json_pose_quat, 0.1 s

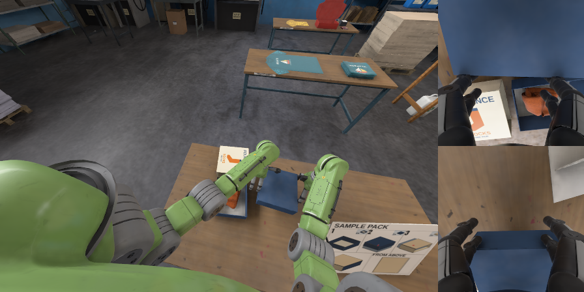R 497 -302 116, 0 2 -100, -100 1 0, 112, tips 18 -64 147, 18 64 147, -18 64 147, -18 -64 146. L 499 -70 115, 1 -2 -100, -100 1 -1, 112, tips 19 64 147, 18 -63 147, -18 -63 147, -18 64 147. Base. Camera 106 20 852, 58 18 -79, 30 -96 0
{"right": {"position": [0.497, -0.302, 0.116], "rotation": [0.007, -0.704, 0.710, 0.004], "gripper": 0.112, "thumb": [0.018, -0.064, 0.147], "index": [0.018, 0.064, 0.147], "middle": [-0.018, 0.064, 0.147], "ring": [-0.018, -0.064, 0.146]}, "left": {"position": [0.499, -0.070, 0.115], "rotation": [0.006, 0.704, -0.710, 0.010], "gripper": 0.112, "thumb": [0.019, 0.064, 0.147], "index": [0.018, -0.063, 0.147], "middle": [-0.018, -0.063, 0.147], "ring": [-0.018, 0.064, 0.147]}, "base": [0.000, 0.000, 0.000]}

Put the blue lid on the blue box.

{"right": {"position": [0.494, -0.295, 0.121], "rotation": [0.008, -0.703, 0.711, 0.008], "middle": [-0.018, 0.062, 0.147]}, "left": {"position": [0.495, -0.075, 0.122], "rotation": [0.009, 0.704, -0.710, 0.012], "thumb": [0.020, 0.064, 0.147], "index": [0.018, -0.064, 0.147], "middle": [-0.018, -0.064, 0.147]}}
